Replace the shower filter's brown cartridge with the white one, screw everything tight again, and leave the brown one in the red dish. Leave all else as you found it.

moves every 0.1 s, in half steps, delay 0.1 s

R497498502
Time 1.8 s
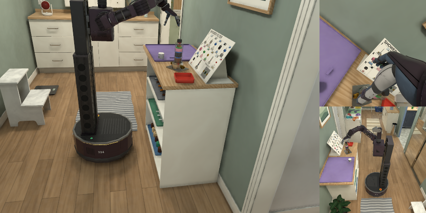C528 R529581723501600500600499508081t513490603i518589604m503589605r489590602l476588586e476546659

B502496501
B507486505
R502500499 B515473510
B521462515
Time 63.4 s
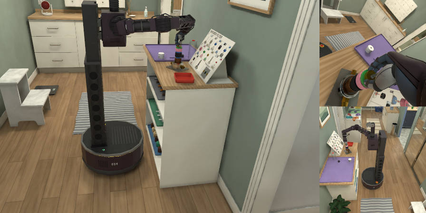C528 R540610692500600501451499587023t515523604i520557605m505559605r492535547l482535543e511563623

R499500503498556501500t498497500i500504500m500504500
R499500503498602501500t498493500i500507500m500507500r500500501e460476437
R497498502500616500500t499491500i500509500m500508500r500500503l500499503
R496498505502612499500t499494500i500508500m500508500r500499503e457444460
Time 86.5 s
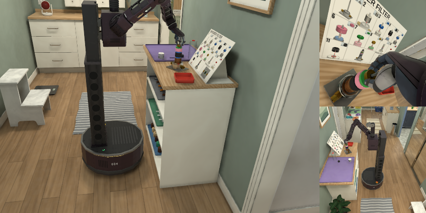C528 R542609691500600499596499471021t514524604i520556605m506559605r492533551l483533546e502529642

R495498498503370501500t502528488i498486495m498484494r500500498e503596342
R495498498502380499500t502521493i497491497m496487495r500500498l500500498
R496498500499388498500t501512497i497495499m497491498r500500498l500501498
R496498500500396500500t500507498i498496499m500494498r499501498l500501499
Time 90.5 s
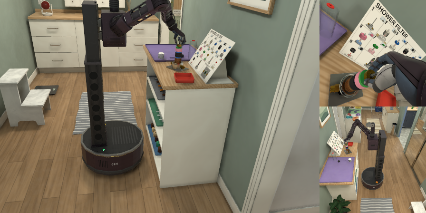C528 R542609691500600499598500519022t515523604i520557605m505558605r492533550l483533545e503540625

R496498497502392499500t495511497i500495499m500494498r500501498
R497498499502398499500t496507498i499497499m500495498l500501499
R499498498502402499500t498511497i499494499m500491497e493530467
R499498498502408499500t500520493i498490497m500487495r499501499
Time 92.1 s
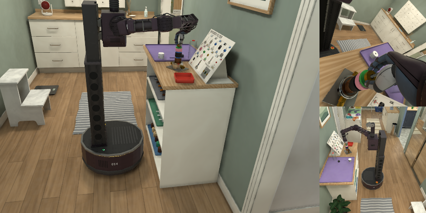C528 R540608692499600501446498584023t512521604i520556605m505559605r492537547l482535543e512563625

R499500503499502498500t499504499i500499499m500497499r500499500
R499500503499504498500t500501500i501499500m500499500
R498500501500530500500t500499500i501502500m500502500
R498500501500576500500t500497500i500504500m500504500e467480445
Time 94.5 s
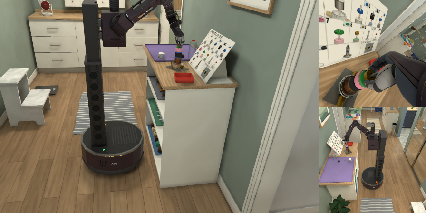C528 R542609691500600499560499420022t514523604i519557604m504558604r492534553l483533548e503528658

R495498498500384500500t504537481i499479493m501479491r500500498
R495498498500370500500t502531486i499483495m501482493r500500498l500500498e501528367
R494500501501368502500i498484495m500483493r500500498l500500498e516582335
R496500500501372502500t502526490i497488496m497485494r500500498e509602339
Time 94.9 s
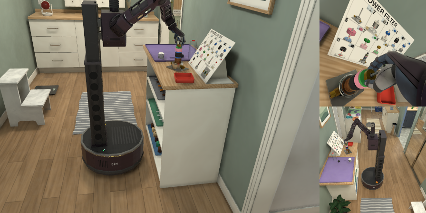C528 R542608691500600499600500492022t512523604i521556605m506559605r492534551l483533546e503533634

R496498497502380499500t502518494i498492498m498488496r500500498l500500498
R497498499501388497500t502513497i498494499m499491498r500500498
R497498499502396499500t501508498i498496499m500494498r500501498l500501499
R497498499502402499500t501508498l500501499
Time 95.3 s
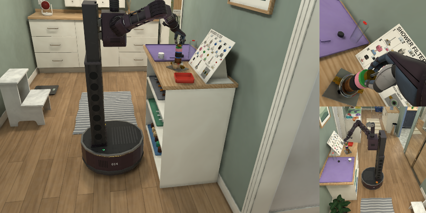C528 R542608692501600499577500564023t513522604i520558605m505559606r492534549l482533544e500546615

R497500499503406501500t501510498i499494499m500491497
R497500499500406500500t502515496i499492498m500489496r499501499l500501499
R499498498500400500500t503524491i499487496m500485494l500501500
R499498498501394502500t503527490i498487496m500484494
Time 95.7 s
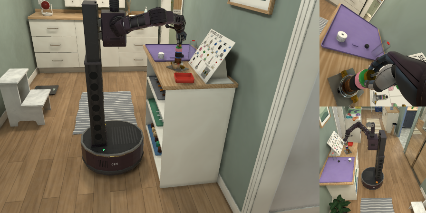C528 R541608692501600500522500598023t513523604i520557605m505559605r492535547l482535543e503556613

R497498499501384502500t502525490r500501499
R497500499501380502500t502524491e548534569
R498498501503406501500t502522492i499489497m499485494e537510566
R497494504501440502500t502520493i499490497m500486495e520492548
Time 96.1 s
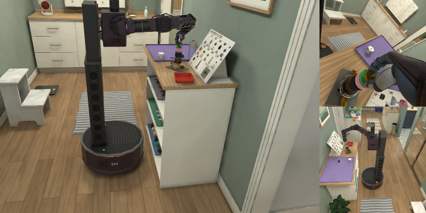C528 R540608692500600501449499586022t512523604i520557605m505559605r492536547l482535543e511563624

R497492502500474500500t502518494i499491498m500488496
Rt501513496i499494498m500490496l500500499
R497498502499498498500t501511497i499496499m500492497
Rt501510497i499497499
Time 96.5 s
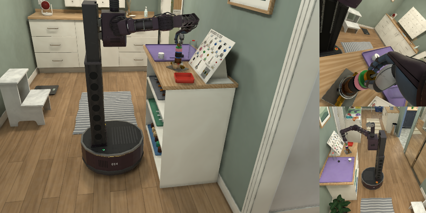C528 R540607692499600502439498579023t512522604i520556605m505558605r492536547l482535542e513562627

R498500501t501512497
R498494501500504500500t502516496i499494499m500490497
R498480501500510500500t502521494i499492498m499488496l500500501
R497462502500526500500t502522493i499491498
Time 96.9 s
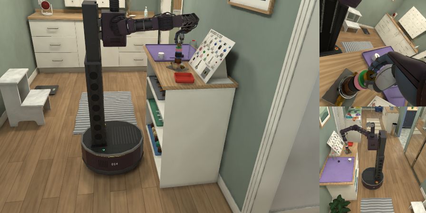C528 R540605692500600501442499582023t513522604i520556605m505558605r492536547l481535543e512561626

R497442504500550500500t501520493e475462468
R498436513500568500500t501521493m500487495e469452465
R500452537500568500500t501522492i498490497
R502482561502568499500t501523492m500486494
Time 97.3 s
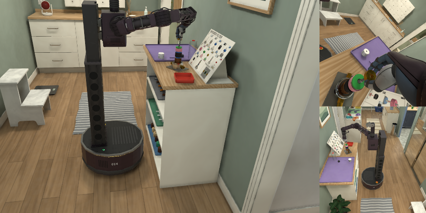C528 R541596695500600501477499597022t513522604i520556605m505558605r492536547l481535543e508553621

R504514576501580497500t501521493i499491497m500487495e493460516
R503534579501592497500t501519494i499492498m500488495e488436532
R500538566503584498500t501517495i499493498m500489496e484422550
R500534553503570498500t501516495i499494498m500490496e483418567
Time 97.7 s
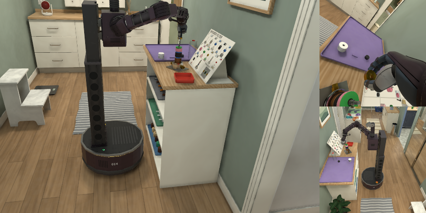C528 R543601710502600501538498592022t513522604i520556605m505558605r492536547l481535543e506542628

R500532546503562496500t500515496e475408594
R501530543501558497500t500514496i499495499e461400627
R501536547501552497500t501516495i499494498e467428638
R503546555499544498500t501519494i499493498m500489496e499486608
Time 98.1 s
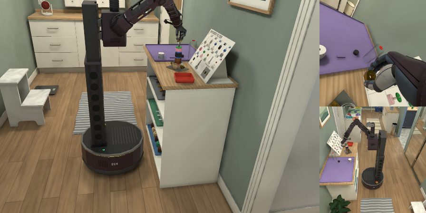C528 R544607717503600501568497574023t513522604i520556605m505558605r492536547l481535543e500525650

R503558563499538498500t501521493i499492498m500488495e534540568
R507572574501528497500t502524492i499491498m500486495e560584546
R508586585t502524491i498490497e571618541
R508600587502504499500i498491497e568642540
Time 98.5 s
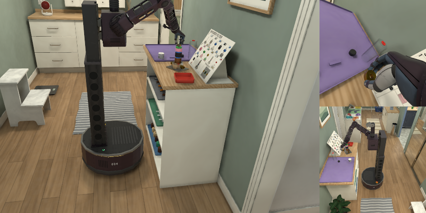C528 R545621731503600500580497560022t513522604i520556605m505558605r492536547l481535543e510539662

R507608583t501522493i498492498m499487495e556656542
R505606566t501520494i499492498e537646534
R502598545t501518494i499493498m500489496e523634524
R499574523t501516495i499494498m500490496e510596510
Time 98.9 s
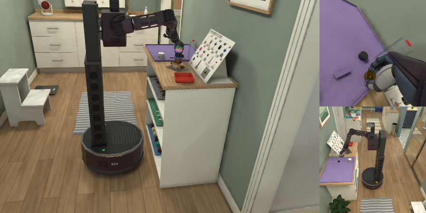C528 R546642744503600501580497560022t513522604i520556605m505558605r492536547l481535543e518567669

R498548508t500514496i499495499m500491497e504562500
R498524501t500506499i500498500m500496499e502530495
R499508498499496498500t500499500i500501500m500501500e502514495
Rt500498500i500502500m500503500
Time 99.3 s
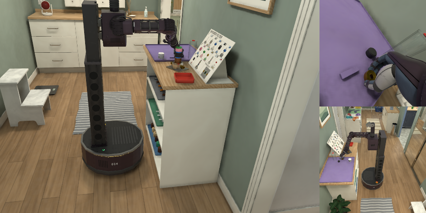C528 R546648745504600501580497560024t513521604i520557605m505559606r492536547l481535543e519575669

R500500500500498500500t500496500i500504500m500504500
Rt500492500i500509500m500508500r500500501l500500501
R498500501t500491500i500507500m500505500r500498505l501498504
Rt500492500i500504500r500499504l500499503
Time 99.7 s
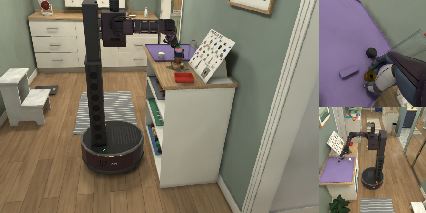C528 R547648745504600501579497561038t513515604i520565605m505566606r492535548l481535544e519576669

Rt500494500r500499506l501498505
hold
R497490499t500498500r500499504l501499503
R497478499t500496500i500503500m501503500r500500502
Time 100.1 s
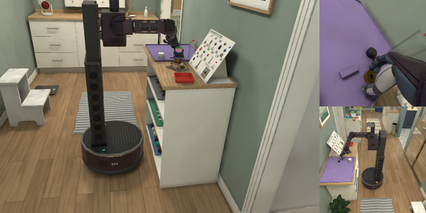C528 R547648745503600501579497561043t513510604i520565605m505566606r492534554l482533549e519575669

R496450484500504500500t500499500i500504500l500500501
R492424461500508500500r500500501e501440456
R491404434500518500500t500498500i500506500m500505500e498426435
R489402415500528500500t500499500i500503500m500503500e491424427
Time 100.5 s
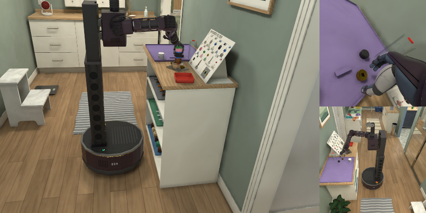C528 R546635738504600501583496556049t513508604i520570605m506569606r492534555l482533550e519565661

R487404404499538503500t500493500i500508500m500508500
R487408399499542503500t500498500i500502500m500502500
R489410398499544503500t500492500i500508500m500508500
R489412394497544504500t500494500e464438419
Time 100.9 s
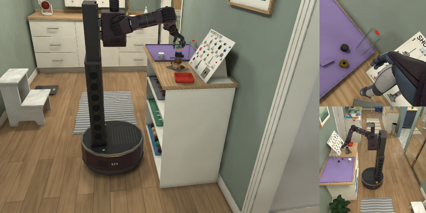C528 R544616718503600501595497532059t513503605i520575605m506575606r492534556l482533550e515552644

R490412391497540504500e451424424
R489414394499534503500e442424425
R491430411499526503500e442434436
R494450432e453460448
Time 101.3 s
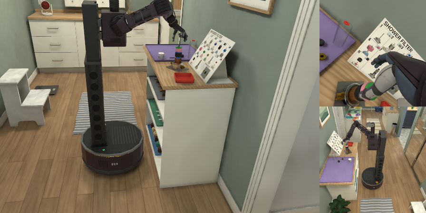C528 R542600697502600501600498509070t513498604i520580605m506580606r492534556l482533550e505539629

R498470460
R498486485498502501500
R499496498
hold
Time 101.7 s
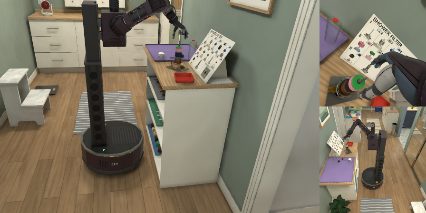C528 R542596691501600500600499506070t513498604i520580605m506580606r492534556l482533550e501536625

hold
R500520500
R500542500t500502500
R501564502t500507501i500497501m500497500r500500499l500500499
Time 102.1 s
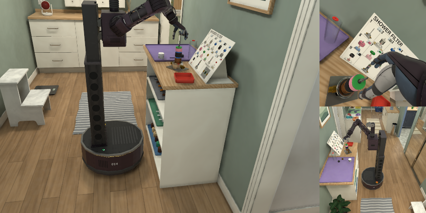C528 R542600691501600500600499506070t513498604i520580605m506580606r492534556l482533550e502538625

R499574503t500505500i500495500m500496500r499500500l501500500
R498566501t500504500i500496500m500496500r499500500e520528512
R498548501m500497499r500500501l500500501
R498530501t500508500i500498500m500495499r501500500l500501500
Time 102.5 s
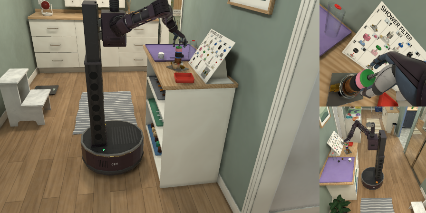C528 R543613691501600500600499506060t513503605i520576606m506576605r491534556l482533550e506544627

R498518501t501523498i499489500m500488498r501500498l500500498
R498508501t500508500i500491500m500490501r500500499l501500500
Rt500498500i500490500r499500500
Rt500510499i500497500m500495500r500500501l500500501
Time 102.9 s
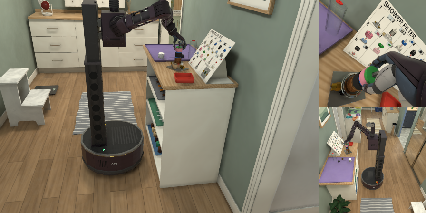C528 R542615691501600500600499506044t513511605i520567606m506568606r492534555l483533550e507545627

Rt503535489i499487497m499485495r500500499l500501499
Rt506553473i498478494m499476490r500500497l500500498
R498498501t507554468i498474492m499473488
R500486500t507554467i497471491m499469487l501500498
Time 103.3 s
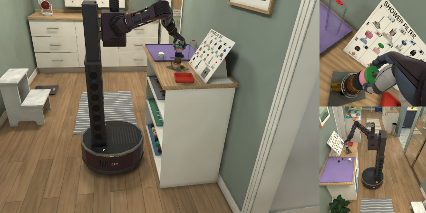C528 R542616691501600500600499506039t513515604i521566605m505567605r492534553l482533548e507545627

R500468500t506550472i497473492m499471488r500500498l501500498
R498442501t505546478i496477494m498475491r500500498
R497424502t506540484i497482496m496479493r500500498l500500498
R497410504t504532489i498486497m501483495r500500498l500500498e472456495
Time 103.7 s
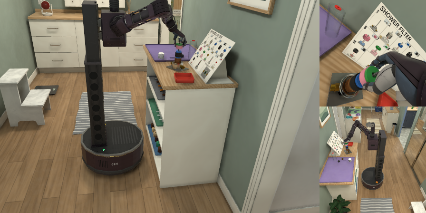C528 R542606691501600500600499506039t513514605i520566605m504567605r492534551l483533546e504541625

R498414513t503523494i499490499m501487497r500500498e475456505
R495442540500498500500t501515497i498494499m501491498r500501498l500501498e493466532
R493478570500494500500t500511498i498496499m501493498r500501498e512482558
R494516600500488500500t499510499i499497500m501494499e529496585
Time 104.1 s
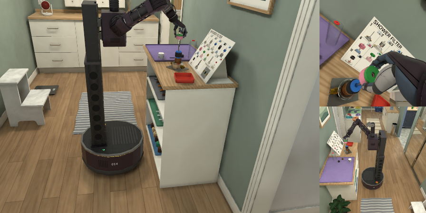C528 R542595700501600500600499509042t514513605i520567605m505567605r492534548l482534544e502534631

R495540618500482500500t499516497i499494499m500491498r500501499l500501499e537512599
R494556620500478500500t500528493i499488499m500486497l500501500e539526602
R493564619500474500500t503543482i498479495m499477492r500501500e535538600
R491570615501472497500t507553469i498472491m499470487e530546598
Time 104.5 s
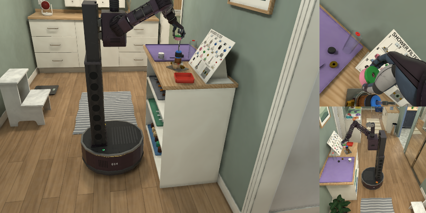C528 R541604721500600499598500522040t513514605i520566605m505567605r492535548l482535543e509538651

R489574616501470497500t507552471i498472492e525552598
R490578613502470499500t506549474i498473492m501472488r500501499e520560594
R494580609502472499500t504544479i497476494m504476491l500500499e514568591
R498584607502472499500t502538485i497480496m505480493e508576587
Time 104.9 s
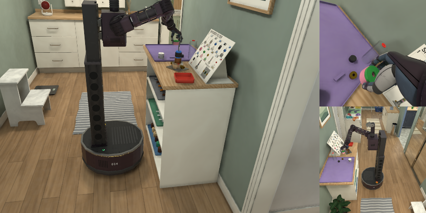C528 R540620744501600499591500541038t514515605i521566605m502566605r492536547l482535543e513550670

R498586607502474499500t500530490i497485497m504483495e506600581
R496586596502480499500t499522495i497489499m503488497r499501499e504618564
R497584580502486499500t499515497i497493499m502490498e497626552
R498570554t500512498i497495499m501492498
